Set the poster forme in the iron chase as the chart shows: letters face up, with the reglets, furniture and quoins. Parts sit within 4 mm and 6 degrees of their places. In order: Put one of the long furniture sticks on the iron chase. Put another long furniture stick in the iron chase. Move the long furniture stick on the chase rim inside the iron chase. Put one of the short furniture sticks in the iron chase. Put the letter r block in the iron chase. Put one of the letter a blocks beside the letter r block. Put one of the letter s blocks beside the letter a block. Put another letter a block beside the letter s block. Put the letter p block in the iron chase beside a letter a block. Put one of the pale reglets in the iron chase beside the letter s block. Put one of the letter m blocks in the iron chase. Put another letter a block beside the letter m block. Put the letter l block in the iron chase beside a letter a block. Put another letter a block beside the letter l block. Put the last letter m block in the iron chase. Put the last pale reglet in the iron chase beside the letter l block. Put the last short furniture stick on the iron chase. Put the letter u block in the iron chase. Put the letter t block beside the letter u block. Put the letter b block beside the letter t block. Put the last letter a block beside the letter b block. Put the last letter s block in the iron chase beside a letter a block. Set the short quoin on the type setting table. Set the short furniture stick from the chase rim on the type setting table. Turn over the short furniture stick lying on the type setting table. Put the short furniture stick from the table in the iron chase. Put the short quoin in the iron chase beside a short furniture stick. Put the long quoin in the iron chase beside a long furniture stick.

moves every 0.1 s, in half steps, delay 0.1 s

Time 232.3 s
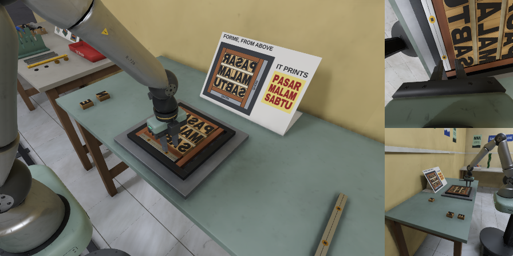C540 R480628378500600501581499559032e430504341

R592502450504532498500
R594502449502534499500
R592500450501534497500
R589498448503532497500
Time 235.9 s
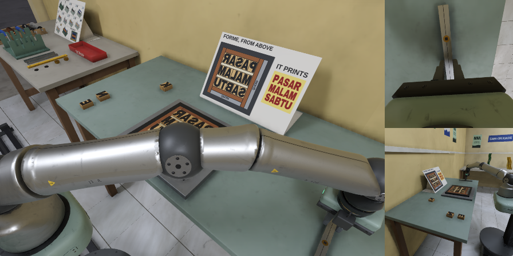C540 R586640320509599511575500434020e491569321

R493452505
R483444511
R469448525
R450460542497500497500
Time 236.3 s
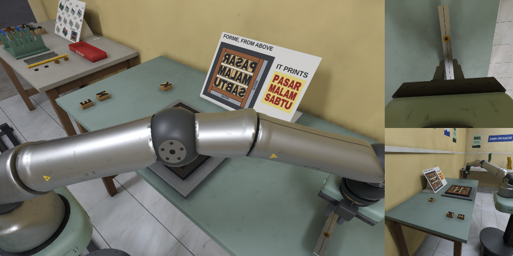C540 R583631322509599511575500434020e489562322

R435474557495500493500
R427482564494500492500
R426490563493500494500
R425496561493500494500
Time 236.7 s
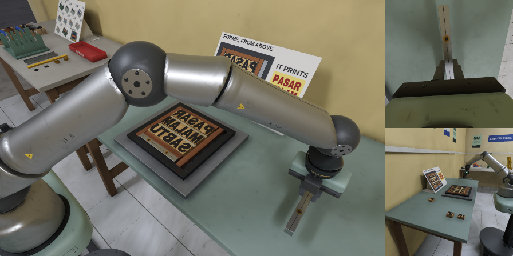C540 R569626335515599507575494434020e477539333

R425498561493502494500
R424496562493502494500e439450551
R425498565495500493500e438456549
R426498563494500492500
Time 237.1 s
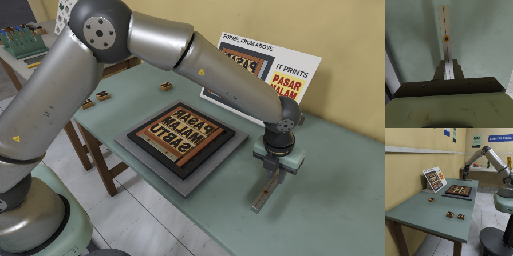C540 R552626349520598502574486434020e463525343

R429496559493500492500
R426498563493500494500
R424498563495500493500
R426496563495500493500
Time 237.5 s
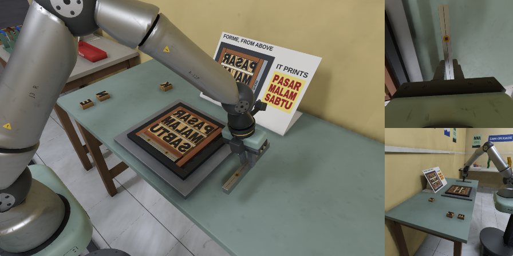C540 R535627362526597497572479434020e449517353

R429494564493502494500
R429496564493502492500
R430496561494500492500
R436500554495500493500
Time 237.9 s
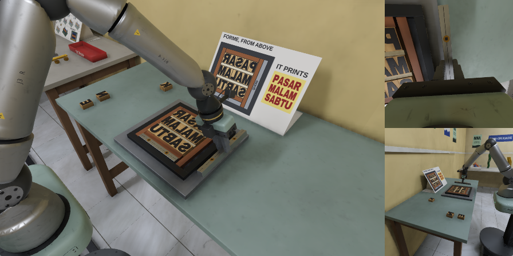C540 R519626376532595493570471435020e434513362

R447506545496500495500
R463512532497500497500
R480510519497500497500
R492504507
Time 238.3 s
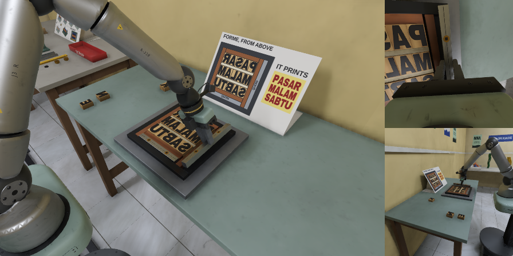C540 R509628385535593490569467435020e424513369

hold
hold
hold
R499504503
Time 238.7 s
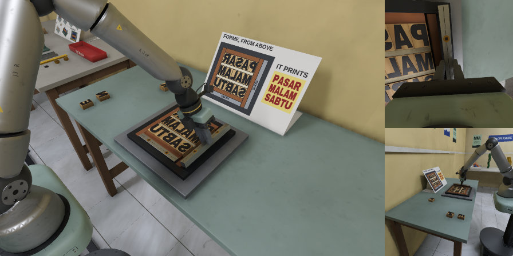C540 R508628386536593490569466436020e423514370

R499508503
R498508501
R497506499
R494502496
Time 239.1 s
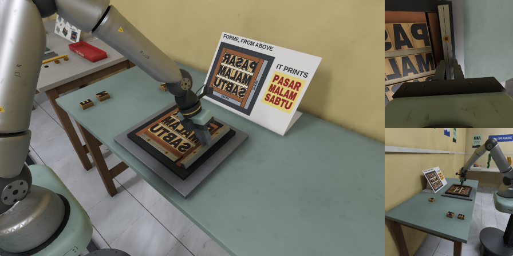C540 R508630386536593490569466436020e424515371

R493498492
R493498494498502501500
hold
R495502498497500503500
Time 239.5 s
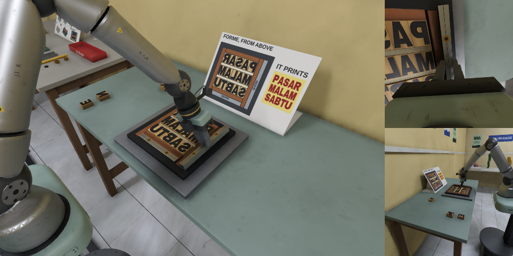C540 R507631385536593489569466436020e423514371

R496502500498500505500
R493502505501502508500
R489500509506502508500
R492498506509500511500
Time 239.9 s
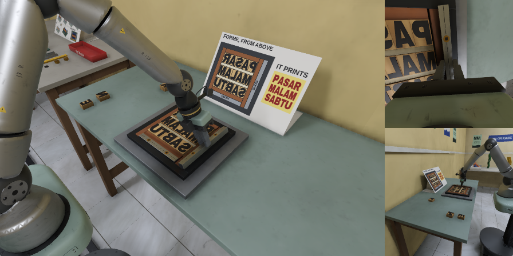C540 R506632386532594490570470435020e425515371

R495498504512500513500
R496502502512502514500
R498504501512502514500
R500508500515502515500
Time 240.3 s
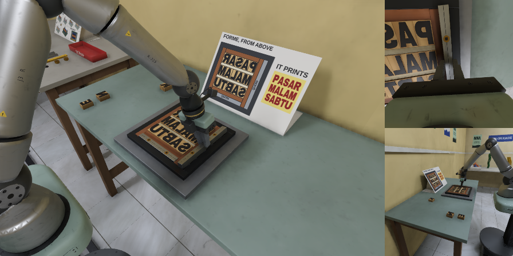C540 R506632387522597498572482433020e430513365

R499508498518500517500
R501506497515502515500
R501504497512502513500
hold
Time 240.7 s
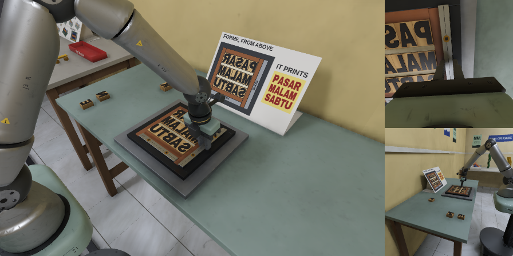C540 R506634386510599509573498432020e438513358

hold
R500498500
R500498500500500500500
hold
R500500500500500500514
